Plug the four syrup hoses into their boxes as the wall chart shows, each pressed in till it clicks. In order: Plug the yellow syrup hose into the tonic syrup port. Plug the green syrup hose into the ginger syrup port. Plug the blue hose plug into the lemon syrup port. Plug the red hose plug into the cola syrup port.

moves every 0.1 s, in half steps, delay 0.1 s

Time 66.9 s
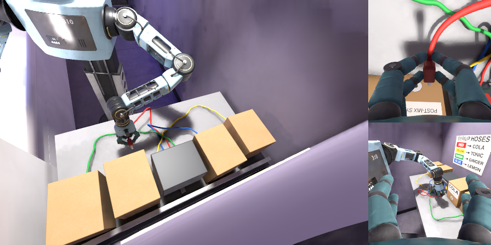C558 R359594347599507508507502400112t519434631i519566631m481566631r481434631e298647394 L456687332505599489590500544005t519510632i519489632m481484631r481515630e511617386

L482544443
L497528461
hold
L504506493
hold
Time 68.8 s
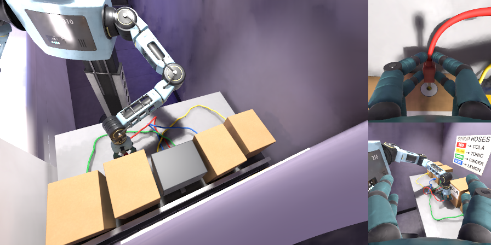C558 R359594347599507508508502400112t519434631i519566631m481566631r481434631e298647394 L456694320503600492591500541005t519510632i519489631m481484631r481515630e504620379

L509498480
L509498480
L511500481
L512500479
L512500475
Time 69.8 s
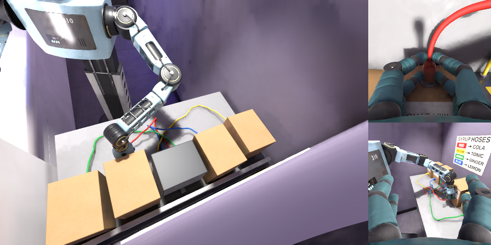C558 R358594348599507508508501400112t519434631i519566631m481566631r481434631e298647394 L459693314503600494591500541005t519510632i519489631m481484631r481515630e502620376

L504502498
L500502507
L500502509
hold
hold
L499500506
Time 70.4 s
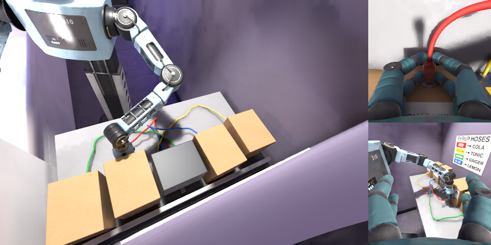C558 R359594346599507508508502400112t519434631i519566631m481566631r481434631e298647394 L459693314503600493591500541005t519510632i519489631m481484631r481515630e503620377

L499500506
hold
Lt500467476i500544462m500543467r500458468
Lt500489492i500521487m500521489r500480489
Lt500520499i500484499m500488500r500513500
Lt500531500i500469500m500475501r500526501
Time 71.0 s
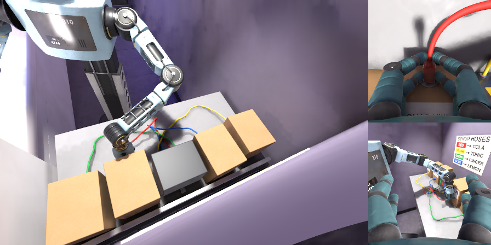C558 R359594347599507508508502400112t519434631i519566631m481566631r481434631e298647394 L459693314503600493591500541005t519512631i519490630m481483630r481516630e503620377

Lt500534500i500464500m500471500r500529501
Lt500517499i500478500m500481500r500519500
Lt500504500i500492500m500493500r500507500
Lt500498500
L498488508m500501500
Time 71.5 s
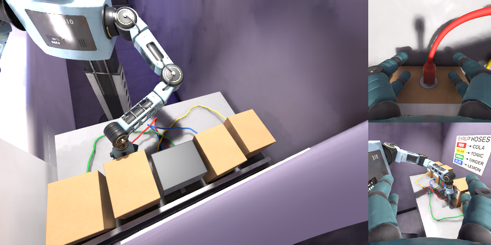C558 R359594347599507508508502400112t519434631i519566631m481566631r481434631e298647394 L459694315503600493591500541069t519543631i519458631m481457631r481542631e503620378

L493468521
L488450537493500500500
L485440551483500502500
L481436565470500504500e552466550
L478434582465500505500e556466564
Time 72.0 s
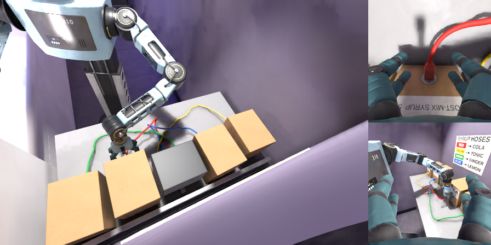C558 R358594347599507508508502400112t519434631i519566631m481566631r481434631e298647394 L457686320503599487591503541067t519542631i519458631m481458631r481542631e509617383

L473432595467500506500
L472436606475502507500
L473442600481502505500
L475452587486500504500
L481464565491500504500
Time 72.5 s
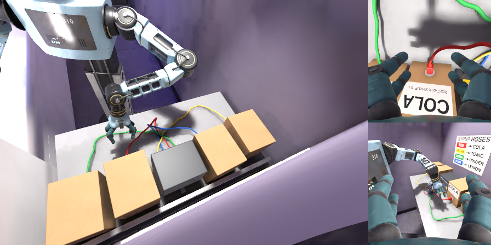C558 R359594347599507508508502400112t519434631i519566631m481566631r481434631e298647394 L451673338499595467591514539067t519542631i519458631m481458631r481542631e518611395

L489480540
hold
hold
hold
hold
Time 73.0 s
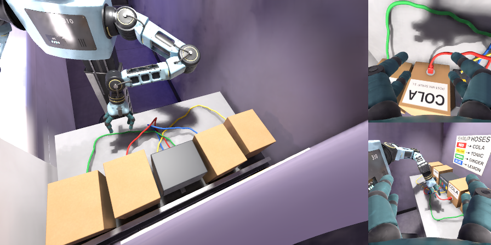C558 R359594347599507508508502400112t519434631i519566631m481566631r481434631e298647394 L449670344498593465591517538067t519542631i519458631m481458631r481542631e519610397

L501498503
hold
hold
hold
hold
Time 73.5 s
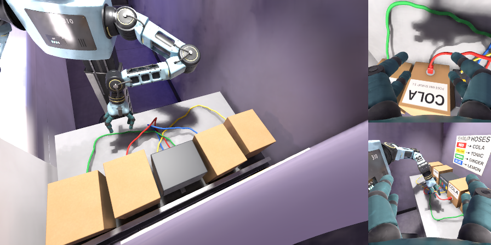C558 R359594347599507508508502400112t519434631i519566631m481566631r481434631e298647394 L449670345498594465591517538067t519542631i519458631m481458631r481542631e519610397

hold
hold
hold
hold
hold
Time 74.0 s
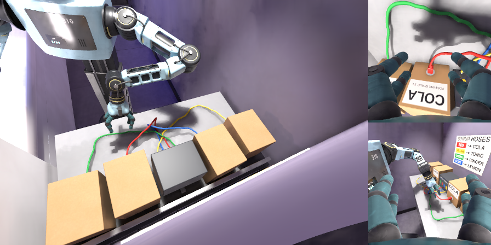C558 R359594347599507508508502400112t519434631i519566631m481566631r481434631e298647394 L449670345498594465591517538067t519542631i519458631m481458631r481542631e519610397

done
